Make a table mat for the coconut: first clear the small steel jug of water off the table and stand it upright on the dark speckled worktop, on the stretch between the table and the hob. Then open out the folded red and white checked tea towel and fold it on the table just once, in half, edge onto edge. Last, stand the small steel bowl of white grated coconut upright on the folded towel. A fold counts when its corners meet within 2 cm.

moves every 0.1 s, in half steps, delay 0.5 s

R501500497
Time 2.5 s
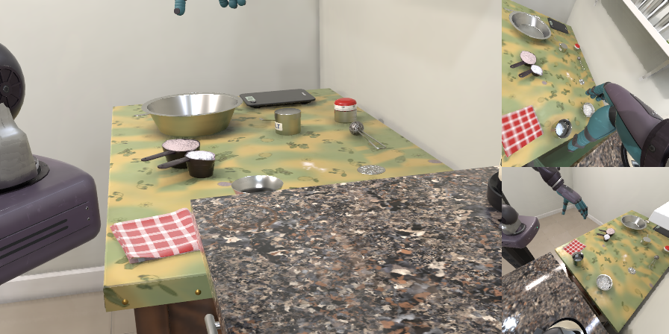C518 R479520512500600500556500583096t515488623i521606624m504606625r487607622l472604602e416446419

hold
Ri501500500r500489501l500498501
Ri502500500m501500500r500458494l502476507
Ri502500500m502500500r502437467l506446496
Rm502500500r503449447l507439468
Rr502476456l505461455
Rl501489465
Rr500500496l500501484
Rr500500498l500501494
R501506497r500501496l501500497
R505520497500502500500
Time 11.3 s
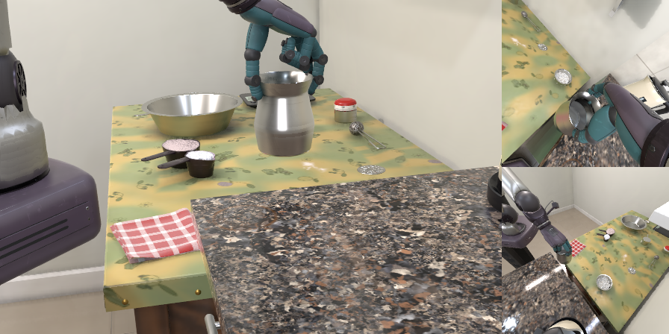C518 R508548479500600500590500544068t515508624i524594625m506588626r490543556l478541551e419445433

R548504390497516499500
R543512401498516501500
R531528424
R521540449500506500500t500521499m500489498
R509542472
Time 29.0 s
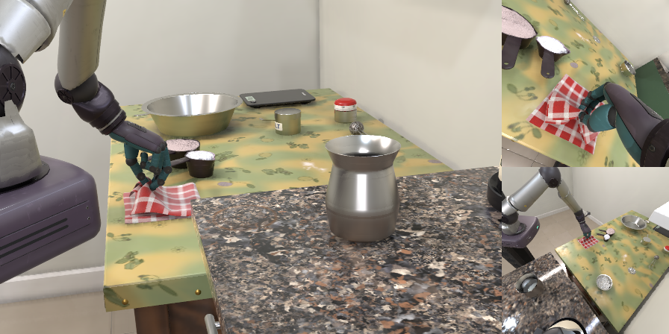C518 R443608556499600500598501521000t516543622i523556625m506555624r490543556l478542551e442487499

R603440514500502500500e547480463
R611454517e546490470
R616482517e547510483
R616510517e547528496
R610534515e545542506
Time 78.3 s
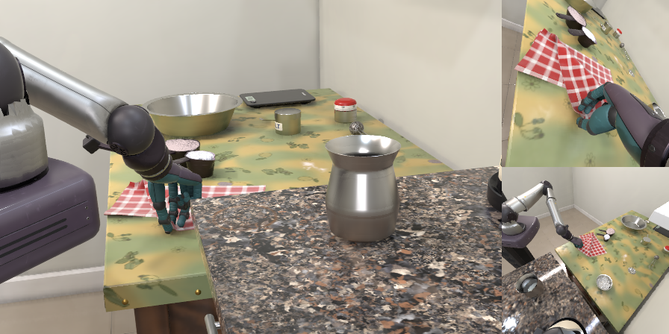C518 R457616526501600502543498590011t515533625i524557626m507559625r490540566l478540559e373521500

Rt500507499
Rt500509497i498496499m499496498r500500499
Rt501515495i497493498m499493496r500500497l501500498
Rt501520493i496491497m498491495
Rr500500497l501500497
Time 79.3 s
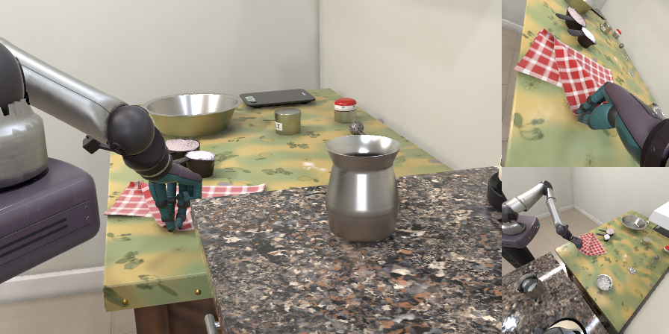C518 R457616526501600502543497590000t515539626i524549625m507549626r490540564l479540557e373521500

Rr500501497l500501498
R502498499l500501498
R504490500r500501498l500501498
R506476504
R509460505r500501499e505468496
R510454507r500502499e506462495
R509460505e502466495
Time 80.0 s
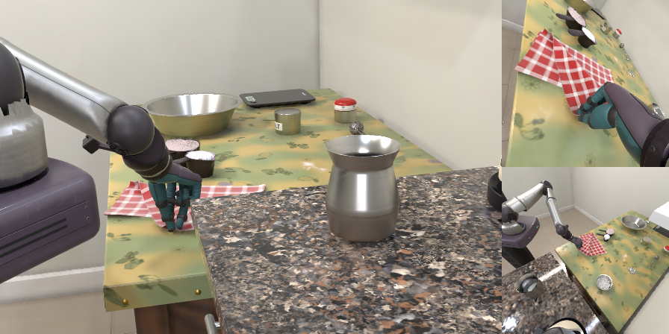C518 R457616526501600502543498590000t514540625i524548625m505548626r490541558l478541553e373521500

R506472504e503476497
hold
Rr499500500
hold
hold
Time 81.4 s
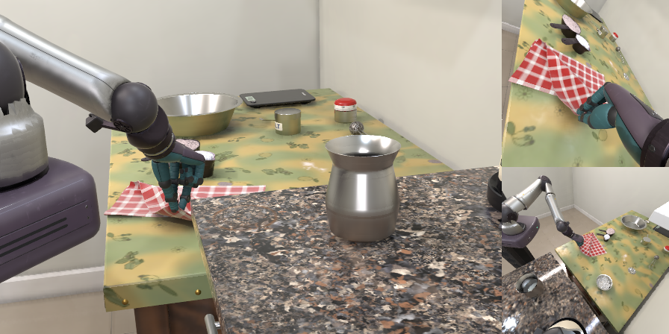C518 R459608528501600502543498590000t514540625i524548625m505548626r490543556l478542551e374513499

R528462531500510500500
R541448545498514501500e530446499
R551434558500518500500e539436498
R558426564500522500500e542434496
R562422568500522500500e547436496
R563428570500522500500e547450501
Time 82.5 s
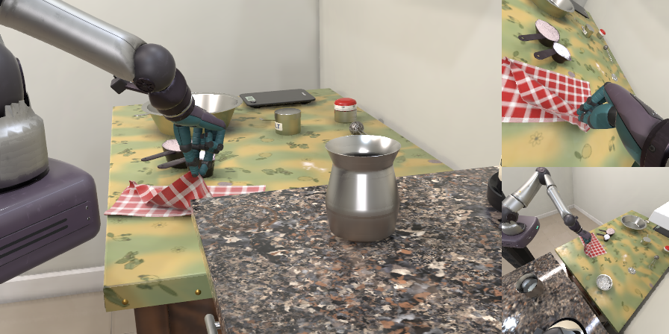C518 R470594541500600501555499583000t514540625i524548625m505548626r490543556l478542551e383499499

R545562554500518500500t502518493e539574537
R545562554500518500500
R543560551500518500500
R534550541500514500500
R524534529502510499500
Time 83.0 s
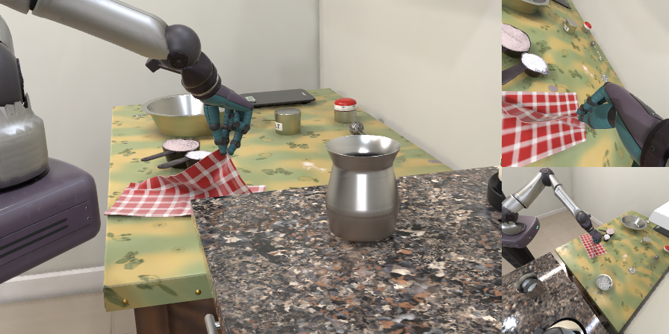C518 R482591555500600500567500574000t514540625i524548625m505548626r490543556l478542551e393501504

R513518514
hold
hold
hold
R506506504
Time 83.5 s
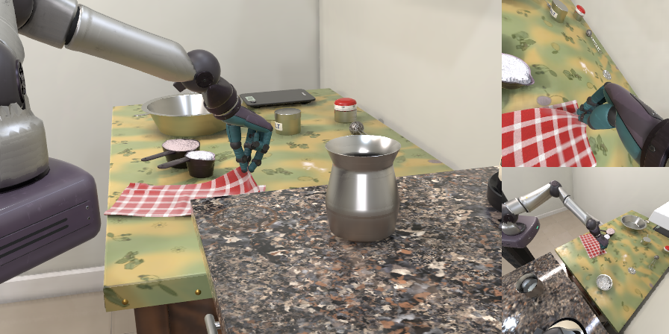C518 R492605568500600499577501564000t514540625i524548625m505548626r490543556l478542551e401517511

R514514511
R523528520
R529534529
R526534528
R522526523
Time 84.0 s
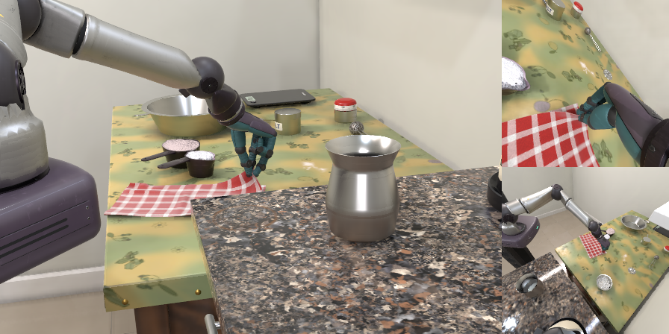C518 R493608570500600500578500563000t514540625i524548625m505548626r490543556l478542551e403520512

R512516512
hold
hold
hold
hold
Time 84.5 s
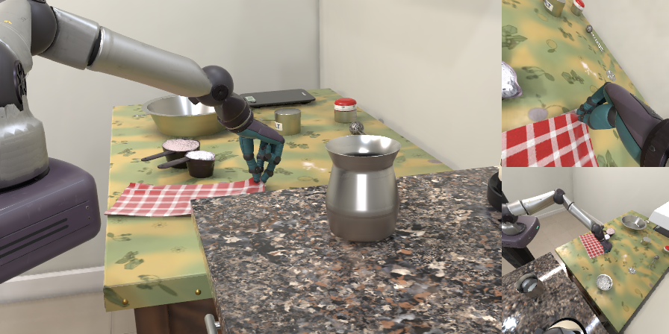C518 R498613574500600500578500563000t514540625i524548625m505548626r490543556l478542551e408526514

Rt502511496i499499499m501499498r500499502l500499501
Rt501497499i501511502m502511500r500499503l500499503
Rt500488499i501517501m501519501r500498508l501497506
Rt501486499i501519500m501518500r500499505l501498507
Rt500488500i500514499
Rt500495500i499506499m500503499r500500502
hold
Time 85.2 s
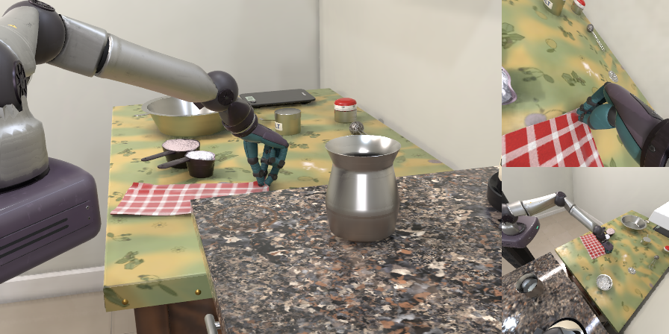C518 R499616576500600500578500563000t514540625i524548625m505548626r490543556l478542551e410529514

Rr500500502
Rr500500502
hold
hold
R508498503
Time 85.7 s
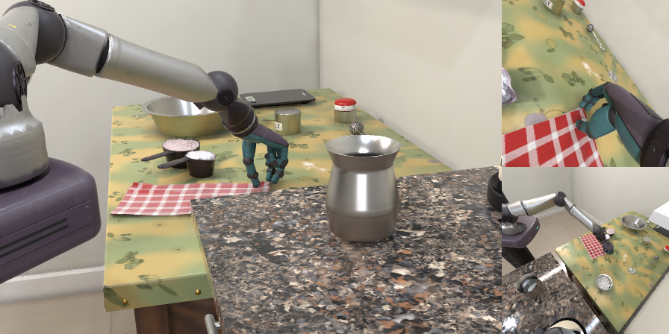C518 R499616576500600500578500563027t515526624i524568626m507568625r490541563l478539559e410529514

R516498510
R525498517
R532498523
R535496524
R538492520
R531474506501500497500
R526452490505500496500
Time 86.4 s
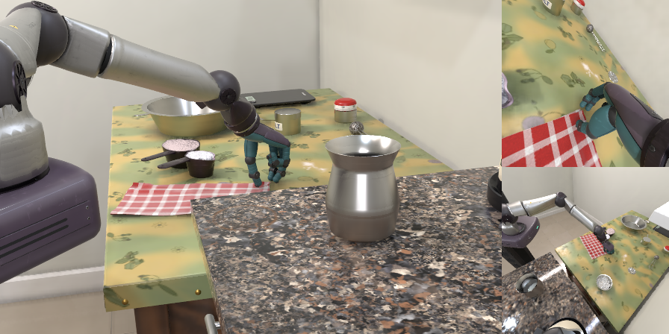C518 R501616578500600500578500563026t515526624i523567625m506568625r490541566l478539559e411529514

R520432476506500493500e471500500
R519426469507500492500
R513438472506500493500
R511454480505500496500
R505474487
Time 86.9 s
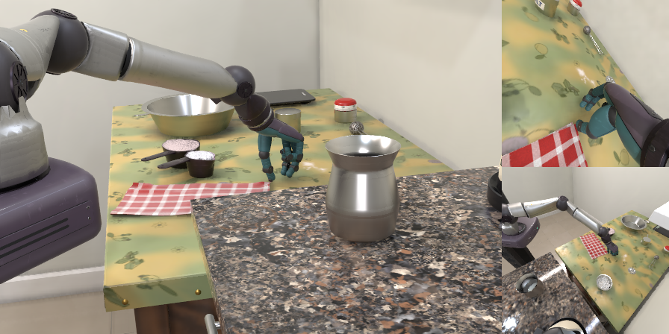C518 R508614582501600500578500563026t515526624i523567625m506568625r490541566l478539559e419533515

hold
hold
hold
R506496489
R513494476501500497500
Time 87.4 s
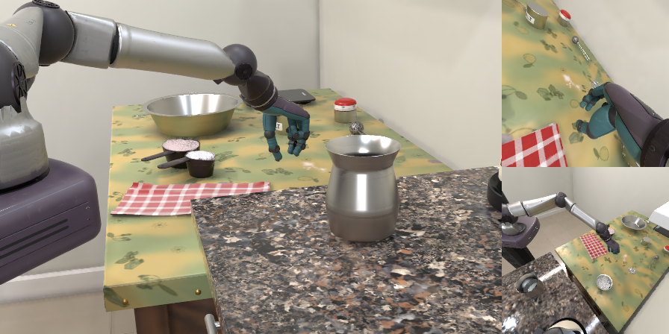C518 R511601577505600504578493562026t515526624i523567625m506568625r490541566l478539559e414529515

R527488453505500496500
R539484432506502493500
R550480411507502492500e508474498
R556484397507502490500e513480499
R560484391508502490500e518496501
R563490388508502490500e521508502
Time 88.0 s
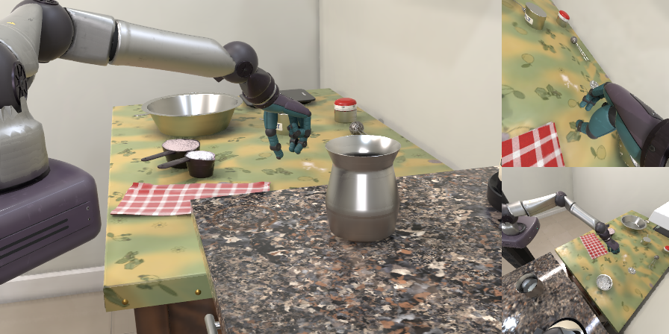C518 R512600575506600504578493562026t515526624i523567625m506568625r490541566l478539559e414527515

R564494389508502490500e526526504
R564498389508502488500e535538504
R564502389508502488500e537544503
R562506390508500490500e546548503
R558510396508500490500
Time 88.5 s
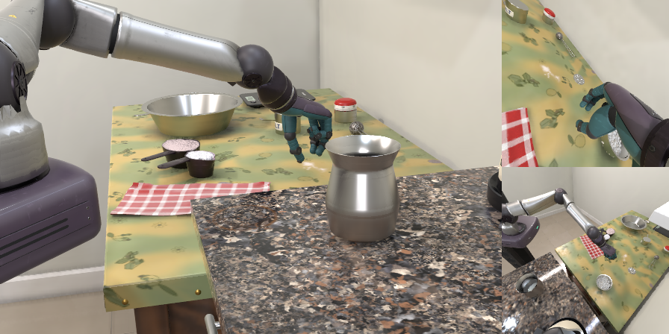C518 R522597558512599509578485561026t515526624i523567625m506568625r490541566l478539559e415522514

R551512406507502492500
R538512430506502493500
R526508451e527528496
R514504474503500497500e514520498
hold
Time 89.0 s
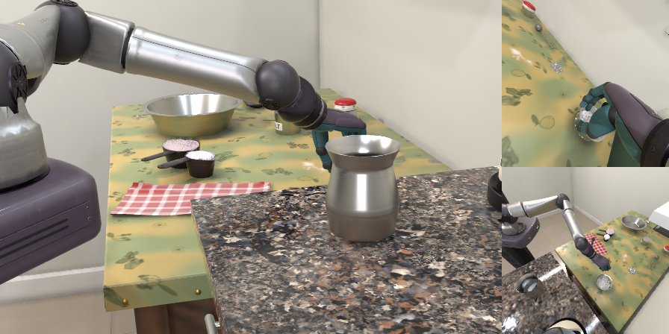C518 R536597535520597514577475559026t515526624i523567625m506568625r490541566l478539559e422530515

hold
hold
hold
R497506497
R495516498
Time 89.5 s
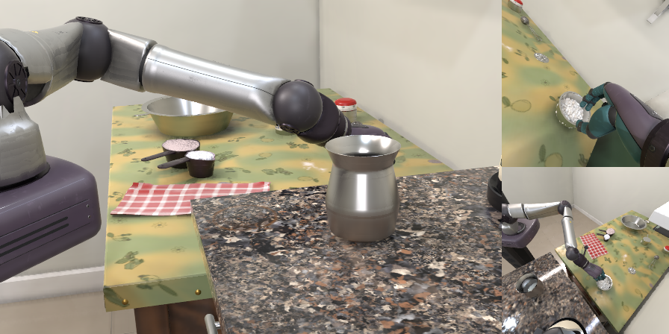C518 R544599522524595518576470557026t515526624i523567625m506568625r490541566l478539559e430536514

R493530499
R493540499500498500500
R494544501e497536497
R497546499e498538496
R499540498e503530497
R499530498e503522497
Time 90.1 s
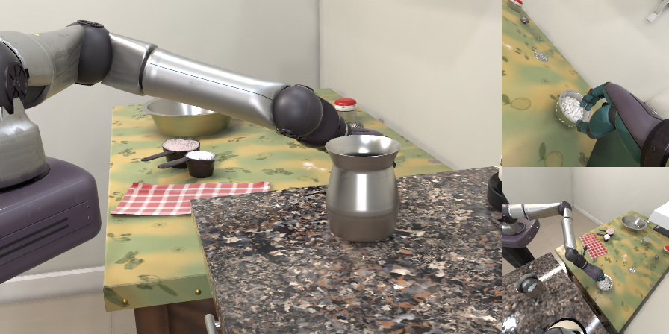C518 R544601521525595518576469557026t515526624i523567625m506568625r490541566l478539559e430537514

R499516498e499514498
R499506498
hold
Rt500505500i500495500m500496500
hold
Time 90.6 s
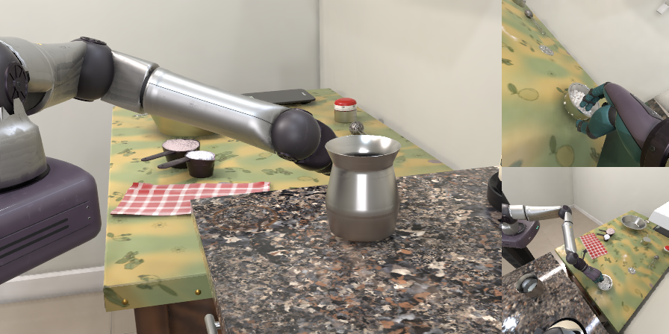C518 R543610521525595519576469558026t515526624i523567625m506568625r490541566l478539559e430544514

Ri500495500m500496500
Rt500504500i500495500m500495500
Rt500504500i500495500
Rt500504500i500494500m500495500
Rt500504500i500494500m500495500
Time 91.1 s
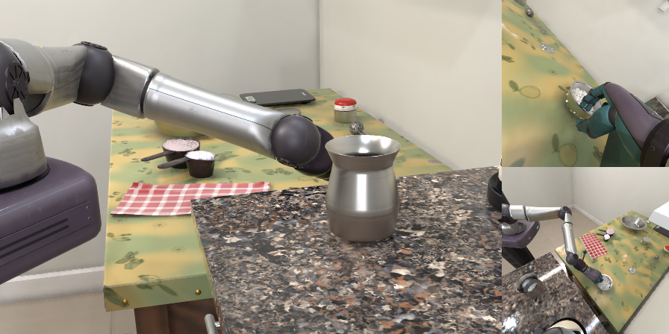C518 R543611521525595519575469558022t515528624i523565626m506566625r490541566l478539559e430546513

Rt500504500i500494500m500495500
Rt500504500i500500499m500495500
Rt500504500m500495500
Rt500504500m500495500
Rt500505498i500496499m500497498
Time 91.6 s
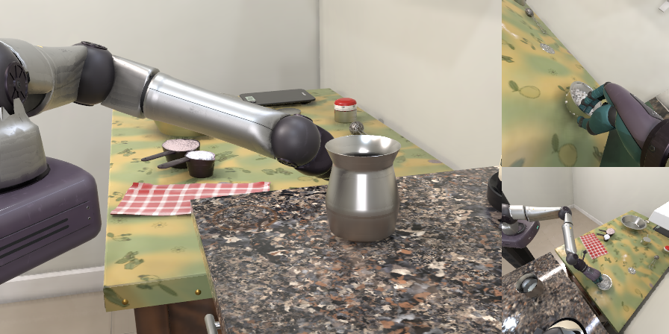C518 R543611521525595519575469558009t515534624i523558626m506559625r490541566l478539559e430546513

R501500497t501516493i498490497m499493495r500500498l501501498
Rt503525488i497486495m499488492r500500497
Rt503526488i497487495m499487493l501500497
Rr500500497l500500498
Rr500500497l500500498
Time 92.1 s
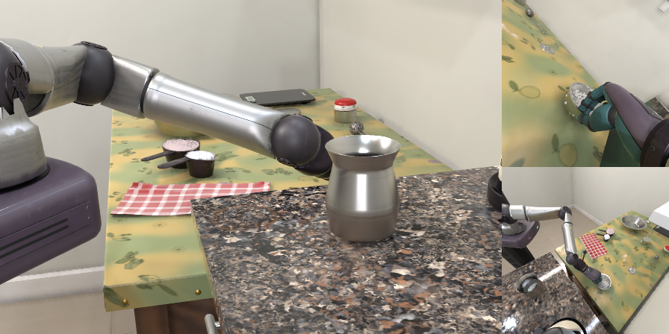C518 R543611521525595519575469558002t515538625i523556625m507554626r490541566l478539559e430546513

R499494498m496488493l500500498
R499486498503500497500r500500497l501501498
R498472496506500493500
R497456497509500487500r500501497l500501498
R487446500512500483500e466504502
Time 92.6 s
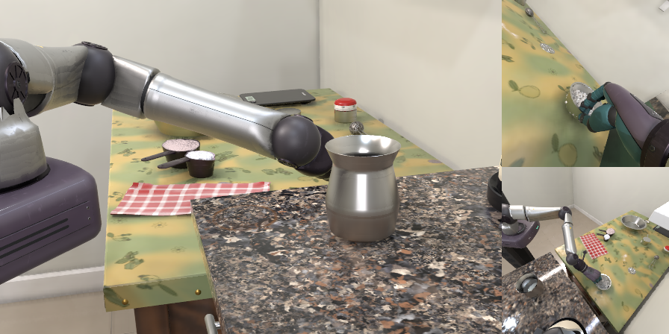C518 R543611521525595519575469558000t516540624i523552625m509553625r490541562l479539556e430546513

R469442505514498483500e453504502
R447454513511496486500t503524489r500501498l500501498e436506501
R427470523507492492500e423500500
R412486529503490497500e415498497
R407494532502490499500e409496493
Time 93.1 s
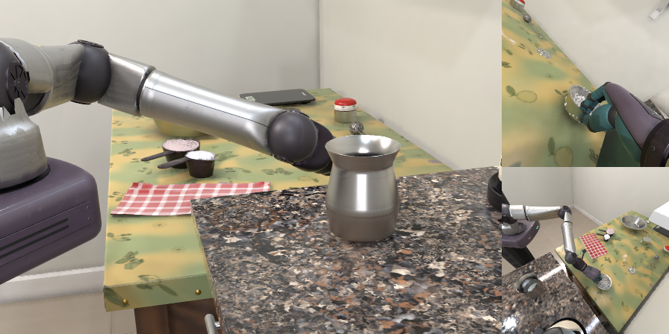C518 R543606521529593522574464557000t515541623i523553625m506553625r490541558l479541553e429545514

R403498533500490500500e409494489
R402498532500490500500e409492484
R404500531500490500500e410488482
R404500531500490500500e410488477
R405500533500490500500e412492472
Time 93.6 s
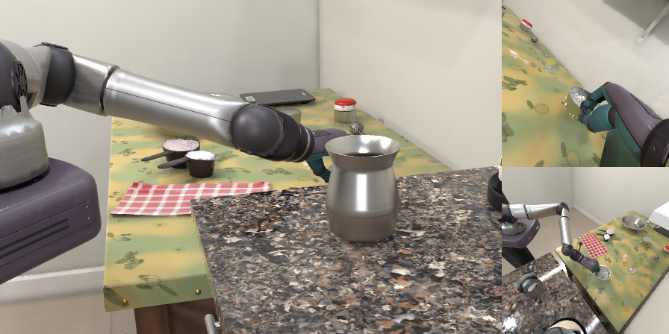C518 R532599525535589528569455557000t515540624i523553625m506553625r490542556l478542551e415545514

R403498533501490502500e411488468
R402498532501490502500e413484465
R402498532500490500500e415486460
R404498531500490500500e418488456
R405498533500490500500
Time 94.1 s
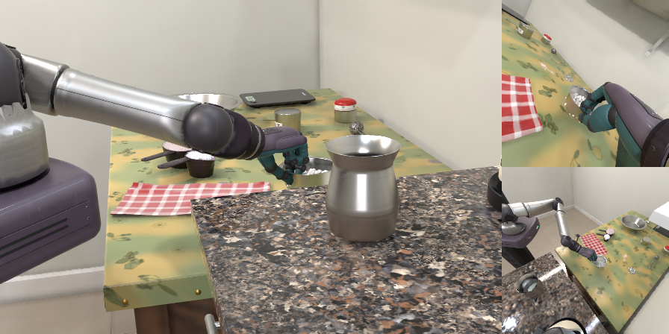C518 R509599533533589531564455562000t515540623i523553625m506553625r490542556l478542551e395543510

R405500533500490500500
R402500532500490500500
R404498531500490500500e431482446
R404498531502490499500e434488442
R410504530502490499500e442496445
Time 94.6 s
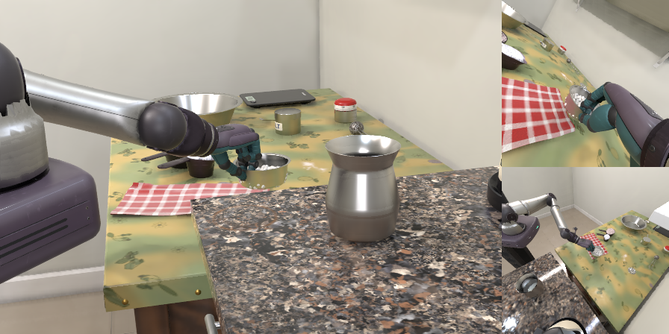C518 R488599540530589533559455567000t515540623i523553625m506553625r490542556l478542551e376541503

R421514525501490502500e455502455
R440526519
R463538510
R480542505
R492538502
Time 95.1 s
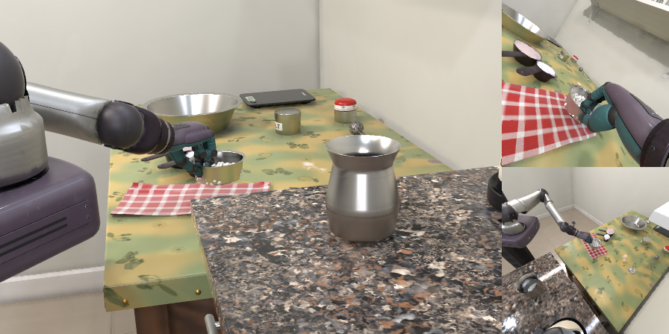C518 R467599548528589536554455571000t515540623i523553625m506553625r490542556l478542551e361537492

R497524499t502523489i498487494r500501500
R499512498
hold
R501500497
hold
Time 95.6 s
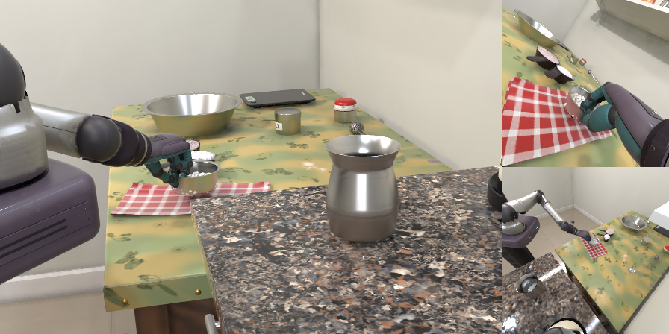C518 R457606551526589536552455573000t515540623i523553625m506553625r490542556l478542551e354540485

hold
R501500497
R501502497
R501506497
R499506498
R499508498
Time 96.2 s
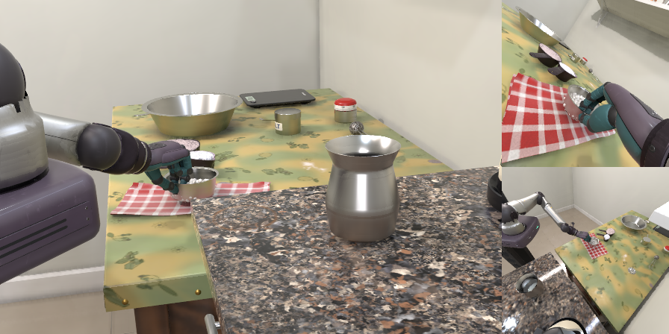C518 R457609551526589537552455573000t515540623i524552625m506553625r490543556l478542551e354543484

R501508497
R501506497
hold
hold
hold
hold
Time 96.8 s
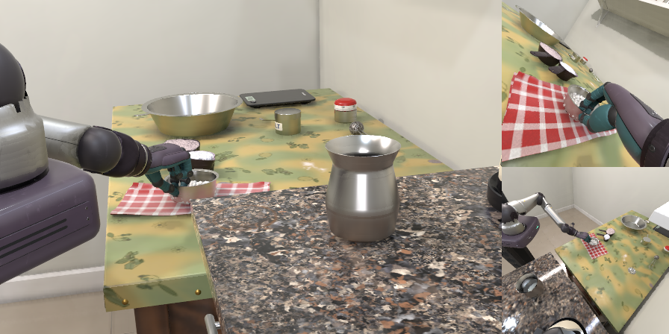C518 R456610551526589537552455573000t515540623i524552625m506553625r490543556l478542551e354545484

hold
hold
Rt501517493i497491496m499491495
Rt500505499i499497499m500497499
Rt500499500i500501500m500501500
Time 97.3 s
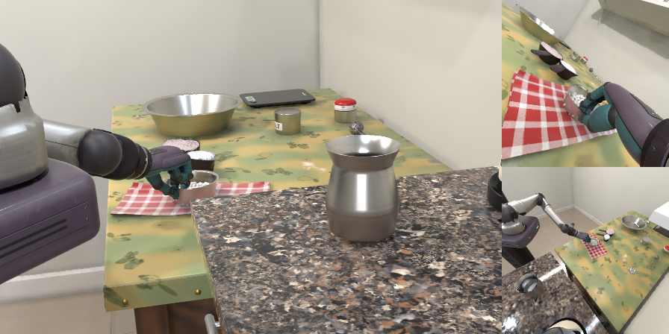C518 R457611551526589537552455573000t515540623i524552625m506553625r490543556l478542551e354546484

Rt500497500i501503500m500503500
Rt500495499i501507500m500506499
Rt500487500i501514500m500514499r500498503l500499501
R501500497t500489500i499513500m500511500r500498506l500498505
Rt500493501i499508501r500499505l500498504
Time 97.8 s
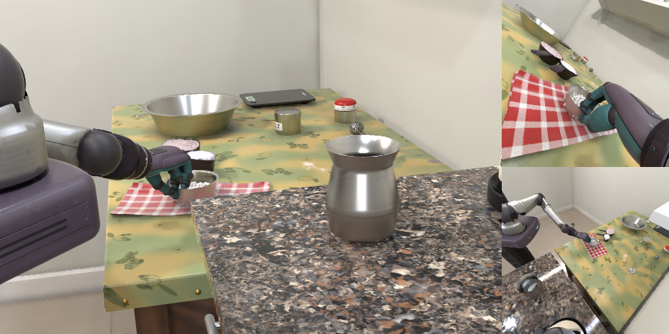C518 R457611551526589537552455573000t515540624i524552625m506554625r490543556l478542551e354546484

Rm500501501r500499503l501499506
Rr500500502
Rr500500502l501500504
Rr500500502l500500502
Rr500500502
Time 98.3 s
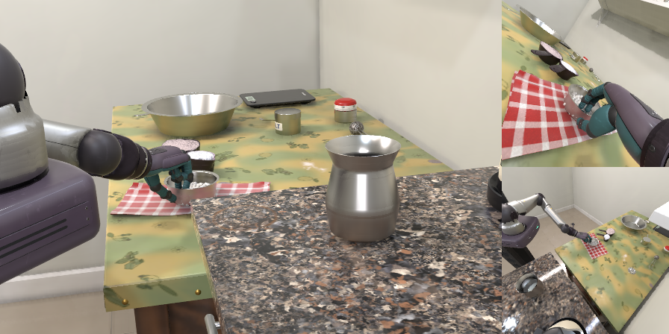C518 R457611551526589537552455573022t515528624i525565625m506566625r490541559l478541552e354546484

Rr500500502
hold
Rr500500501
hold
R500492500
R502482499e497494497
